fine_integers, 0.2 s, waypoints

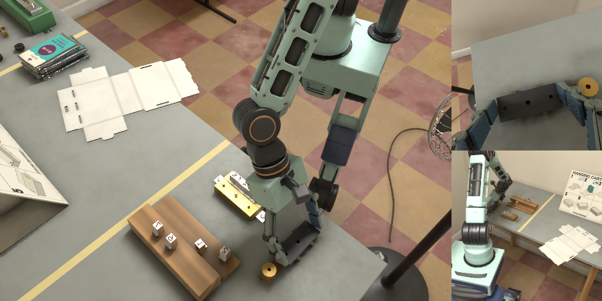R 555 140 833, 15 46 -87, 95 -31 0, 99. Base. Camera 918 164 1557, -54 -28 -79, -46 89 0
55504,14039,83263,-22487,-16381,-5791,9917,0,0,0

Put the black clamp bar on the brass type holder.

55332,13501,84863,-23011,-15763,-6185,8961,17,-1,0
